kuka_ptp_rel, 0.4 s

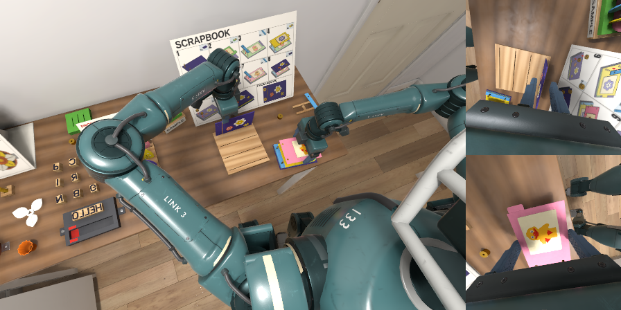R joints 91 24 -106 110 -94 76 -7, 378 -48 905, 0 0 -100, -100 -6 0, 93. L joints 114 41 -119 96 -73 76 -31, 488 216 1003, 0 0 -100, 98 19 0, 26. Torso joints 412. Base. Camera 125 271 1596, 35 -10 -93, -17 -98 4

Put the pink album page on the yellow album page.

R: PTP_REL {A1 -0.91, A2 -2.70, A3 -0.01, A4 -1.39, A5 -0.58, A6 -0.21, A7 1.50}
R: GRIP(80.0)
